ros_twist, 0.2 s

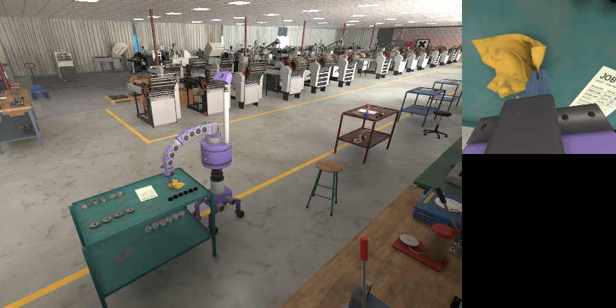R 654 141 74, -1 0 -100, 92 40 -1, 2. Base. Camera 1516 1916 1256, -61 -67 -43, -74 67 0

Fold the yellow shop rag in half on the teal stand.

twist: {linear: {x: 0.066, y: 0.016, z: -0.082}, angular: {x: 0.00, y: 0.00, z: 0.00}}
gripper: {position: 0.000}
cmd_vel: {linear: {x: 0.000, y: 0.000}, angular: {z: 0.00}}
